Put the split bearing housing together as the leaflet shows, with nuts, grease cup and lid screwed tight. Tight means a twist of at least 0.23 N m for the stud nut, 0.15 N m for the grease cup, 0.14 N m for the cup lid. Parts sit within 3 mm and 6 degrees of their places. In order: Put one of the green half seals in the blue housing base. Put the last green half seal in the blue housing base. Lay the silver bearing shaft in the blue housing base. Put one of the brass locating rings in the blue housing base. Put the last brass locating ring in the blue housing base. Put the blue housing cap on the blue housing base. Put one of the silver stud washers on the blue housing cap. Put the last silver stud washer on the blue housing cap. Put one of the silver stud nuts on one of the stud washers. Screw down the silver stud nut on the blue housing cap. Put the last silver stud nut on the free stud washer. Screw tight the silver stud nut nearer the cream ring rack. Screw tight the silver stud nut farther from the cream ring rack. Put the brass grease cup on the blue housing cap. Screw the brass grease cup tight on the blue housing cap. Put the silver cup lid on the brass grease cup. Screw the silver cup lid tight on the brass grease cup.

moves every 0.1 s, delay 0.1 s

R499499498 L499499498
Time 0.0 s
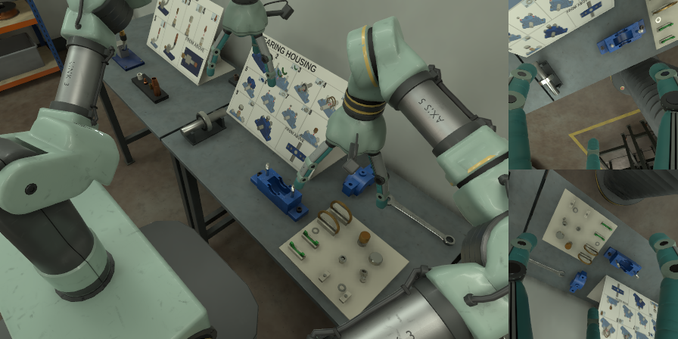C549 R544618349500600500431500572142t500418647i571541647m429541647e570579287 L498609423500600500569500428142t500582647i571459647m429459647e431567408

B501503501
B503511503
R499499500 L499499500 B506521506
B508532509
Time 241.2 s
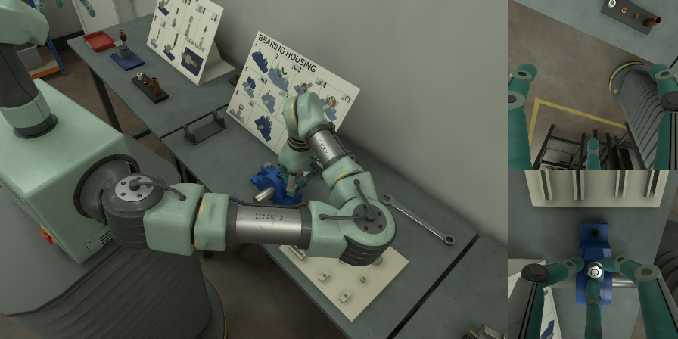C549 R529675390500600500408500461027t500478646i519510647m482511647e547622322 L356618512500600500600500505142t500582647i571459647m429459647e316588461

R499499499500424500500
R500499498500424500500
R500499498500424501500
R500499498500425501500
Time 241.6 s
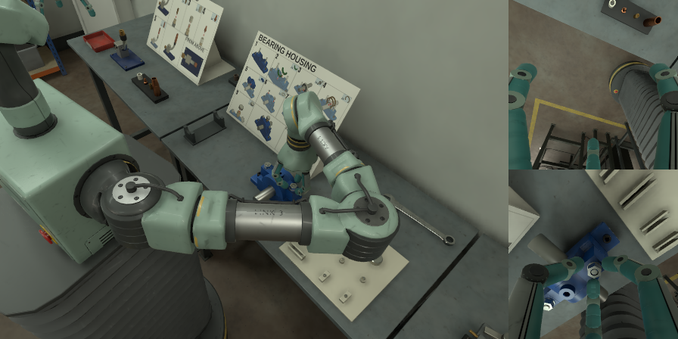C549 R529675390500600500467500406027t500478646i519510647m482511647e547618322 L356618512500600500600500505142t500582647i571459647m429459647e316588461

R500499499500425501500
R500498499501425500500
R499498499501424500500
R499499498501424500500
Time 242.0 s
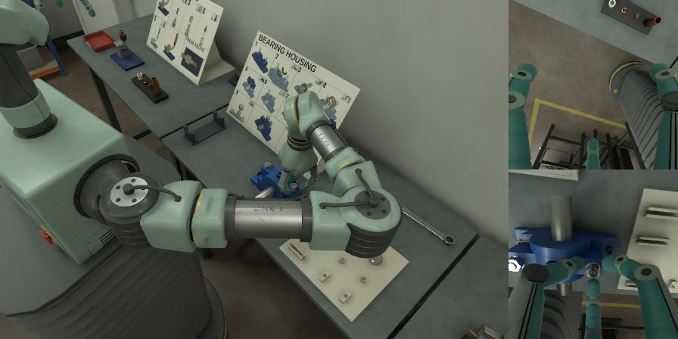C549 R529675390500600500547500412027t500478646i519510647m482511647e547614322 L356618512500600500600500505142t500582647i571459647m429459647e316588461

R499499498500424500500
R500499498500425500500
R500499499500425500500
R500499499500425500500
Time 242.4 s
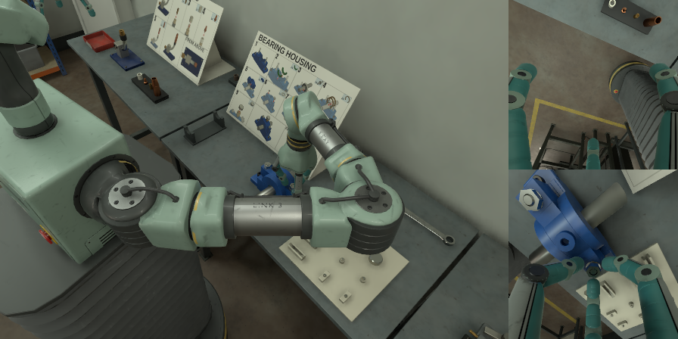C549 R529675390500600500597500475027t500478646i519510647m482511647e547611322 L356618512500600500600500505142t500582647i571459647m429459647e316588461

R500499499500424500500
R501499498500428500500
R501499498500447500500
hold
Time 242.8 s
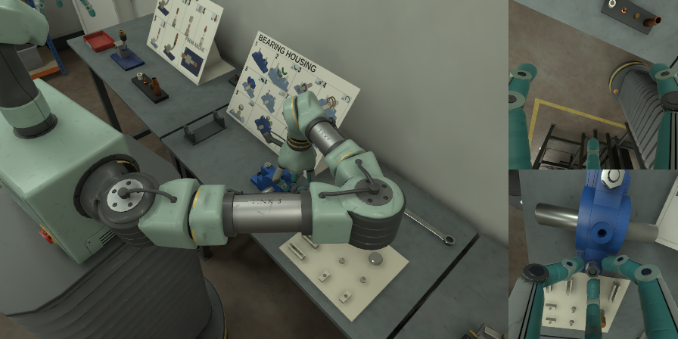C549 R529675389500600500585500553027t500478646i519510647m482511647e547608322 L356618512500600500600500505142t500582647i571459647m429459647e316588461

R500499499500488500500
hold
hold
hold
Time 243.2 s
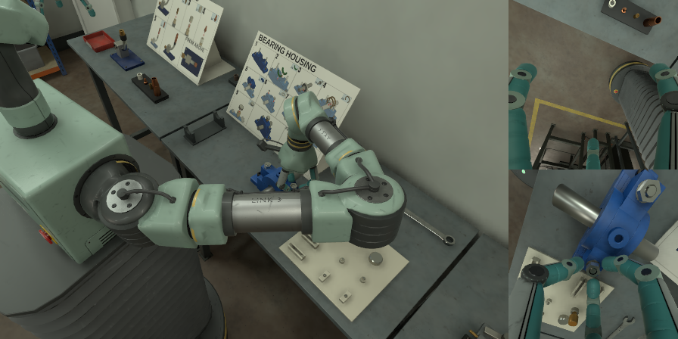C549 R529675389500600500574500567027t500478646i519510647m482511647e547608322 L356618512500600500600500505142t500582647i571459647m429459647e316588461

Rt500505500i495498500m504497500
hold
Rt500505500i495497500m505497500
Rt500502500i497498499m503498499
Rt500505498i493496497m507496497
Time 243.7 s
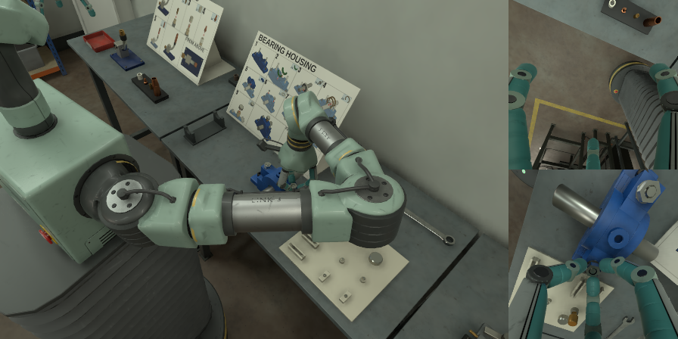C549 R529675389500600500574500567018t500483647i514509647m485508647e547608322 L356618512500600500600500505142t500582647i571459647m429459647e316588461

Rt500503498i496497497m504498497
R500499499500512500500t500503498i496497498m504498498
R500498498500533500500t500504499i496497498
R500498499500553500500
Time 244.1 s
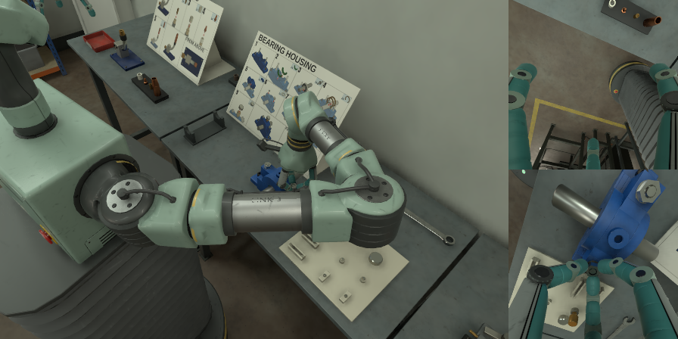C549 R529675390500600500578500562015t500484646i513507646m487507646e547608322 L356618512500600500600500505142t500582647i571459647m429459647e316588461

R500498499500565500500
R500498499500569500500i494499498m503497499
R500498499500571500500t500504498m504496498
R500498499500572500500i494499498e500507502
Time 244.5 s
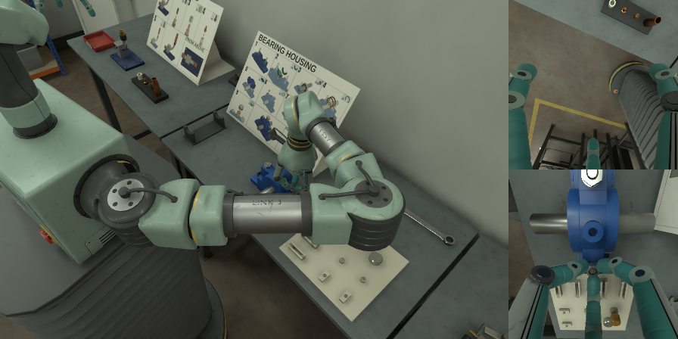C549 R529675389500600499600500499014t500485646i513507646m487508646e547611322 L356618512500600500600500505142t500582647i571459647m429459647e316588461

R500498500500572499500
R499499500500572499500t500503498i496499498m504497498
R499498499500572499500m503497498
R499499499501572500500t500502499
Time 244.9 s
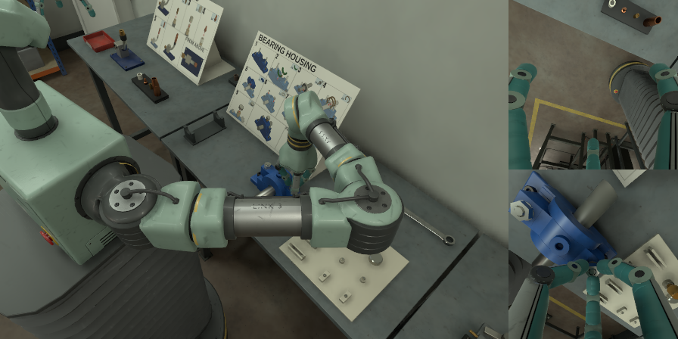C549 R529675390500600499570500428014t500485646i512507646m487508646e547614322 L356618512500600500600500505142t500582647i571459647m429459647e317588461

R500499499501571500500t500503499i495498498m505495497
R500499499501571500500i494498497m506494496
R500499499500571500500
R500499499500572500500t500503499
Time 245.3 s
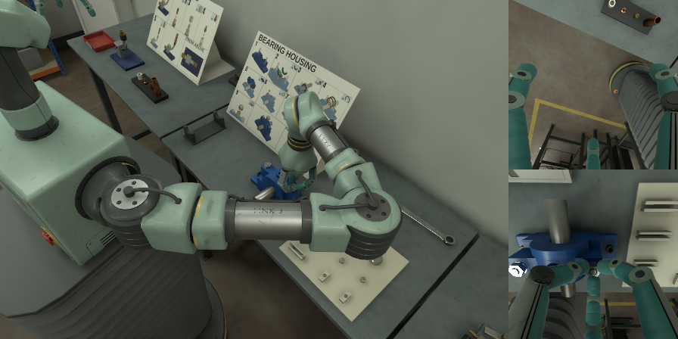C549 R529675390500600500499500400013t500485646i512508646m487508646e547618321 L356618512500600500600500505142t500582647i571459647m429459647e317588461

R499499500500572500500
R499499500500572500500
R500499500500572500500
R500499499500572500500
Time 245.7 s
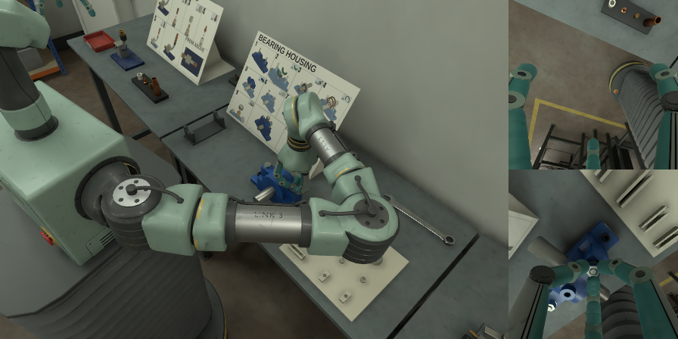C549 R529675390500600500428500430013t500486646i512508646m487508646e547621321 L356618512500600500600500505142t500582647i571459647m429459647e317588461

R500499499500572500500i493497497
R500499499500572500500m505495497
R500499500500572500500
R500499500500572500500
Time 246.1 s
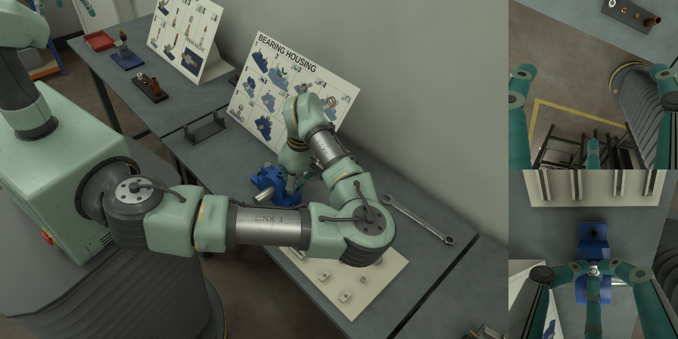C549 R529675389500600500400500502013t500486646i512508646m487507646e547626322 L356618512500600500600500505142t500582647i571459647m429459647e317588461

R500499500500572500500i493498497
R500499499500571500500
R501499499500571500500
R501499499500571500500
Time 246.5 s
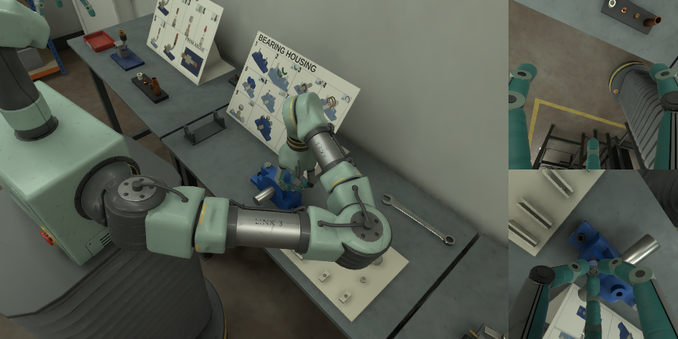C549 R529675390500600500431500572013t500485646i513507646m488507645e547630323 L356618512500600500600500505142t500582647i571459647m429459647e317588461

R500500499500572500500
R500500498500560500500
R500500498500540500500m504497498
hold
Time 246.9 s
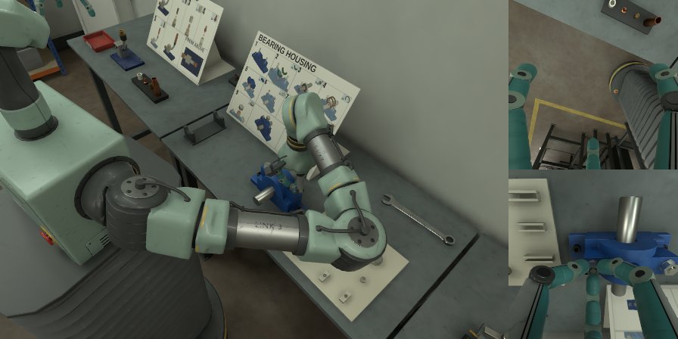C549 R529675390500600500497500600013t500485646i512507646m488507645e546634324 L355618512500600500600500505142t500582647i571459647m429459647e317588461

hold
hold
hold
R500499499t500502499i495499498m503498499
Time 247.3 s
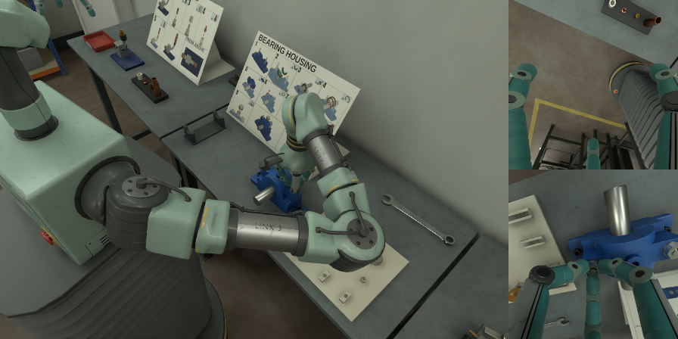C549 R529675390500600500507500600013t500485646i512508646m487507646e546635324 L356618512500600500600500505142t500582647i571459647m429459647e316588461

R500499499500499500500t500501500i498500500m501499500
R500499499500498500500t500499500i501500500m499500500
R500499499500497500500t500498500i502501500m498501500
R500499499500493500500t500497500i503502500m497502500
R500499499500486500500t500496500i504502500m496502500
R500499499500468500500t500496500i504502500m497502500
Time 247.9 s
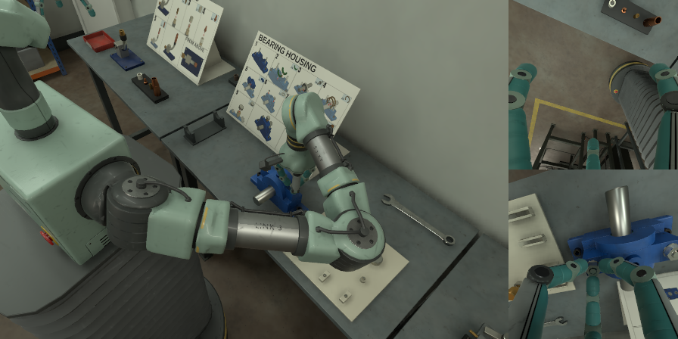C549 R529675390500600500504500600018t500483646i514509646m486508646e546634324 L356618512500600500600500505142t500582647i571459647m429459647e317588461

R500499499500449500500m498502500
R500499499500436500500t500498500i502501500m498501500
R500499499501430500500
R500499499501428500500
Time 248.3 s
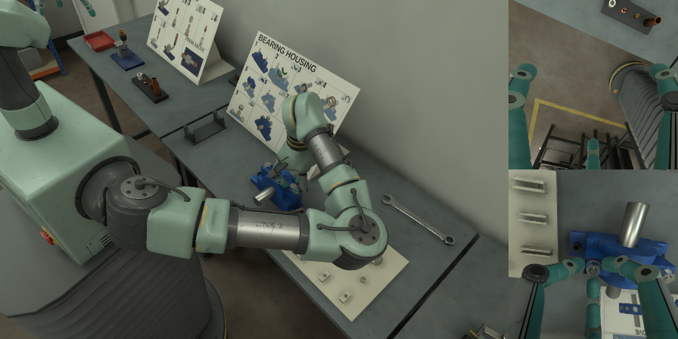C549 R529675390500600500452501587026t500479646i518511647m482510646e547630323 L356618512500600500600500505142t500582647i571459647m429459647e316588461

R500499498500427500500m499501501
R499499499500427500500
R499498499500427500500
R499498499500427500500
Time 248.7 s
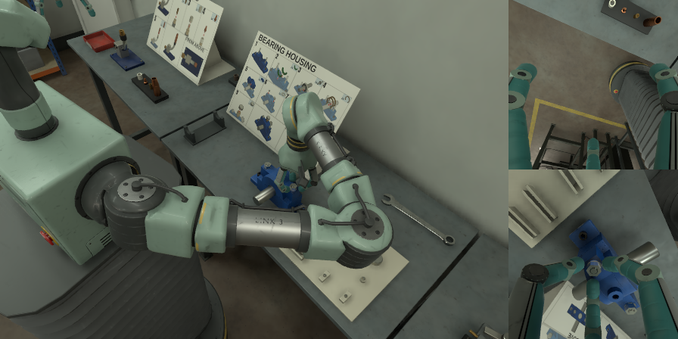C549 R529675390500600500404500526028t500478646i519511647m481511647e547625322 L356618512500600500600500505142t500582647i571459647m429459647e316588461

R499498498500427500500
R499499498500427500500
R500499498500427500500
R500499499500427500500
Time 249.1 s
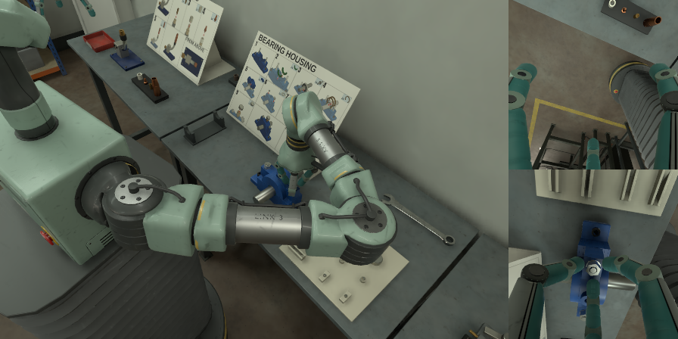C549 R529675390500600500414500449028t500478646i519511647m481511647e547621322 L356618512500600500600500505142t500582647i571459647m429459647e316588461

R500498499500427500500
R500499499500427500500
R500499499500427500500
R500499498500427501500
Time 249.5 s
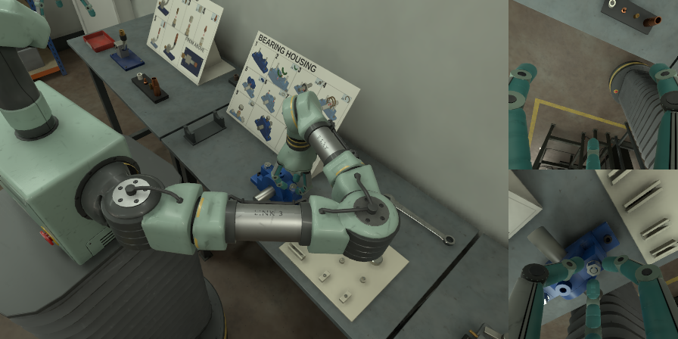C549 R529675390500600500477500403028t500478646i519511647m481511647e547618322 L356618512500600500600500505142t500582647i571459647m429459647e316588461

R500499498500427500500
R500499498500427501500
R500499498500430500500
R500499499500449500500
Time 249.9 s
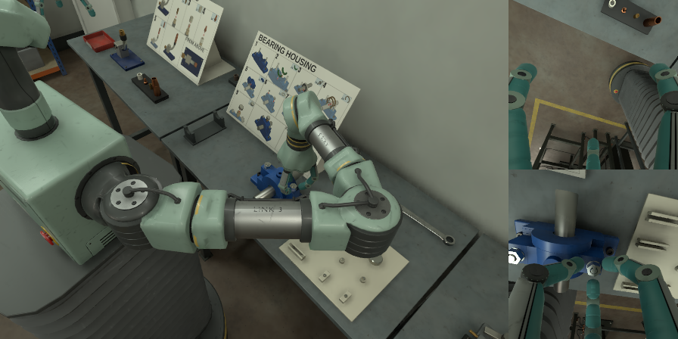C549 R529675389500600499554500416028t500478646i519511647m481511647e547614322 L356618512500600500600500505142t500582647i571459647m429459647e316588461

R500499499500470500500
hold
hold
hold
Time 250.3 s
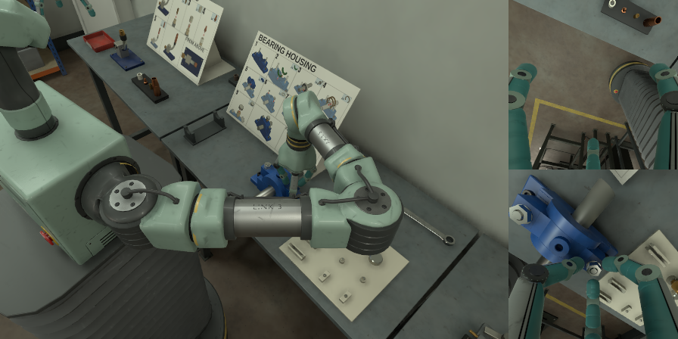C549 R529675389500600499580500440028t500478646i519511647m481511647e547613322 L356618512500600500600500505142t500582647i571459647m429459647e316588461

hold
Rt500504500i496498500m505497500
hold
Rt500504500i496498500m505497500
Rt500501500i498499499m503499499
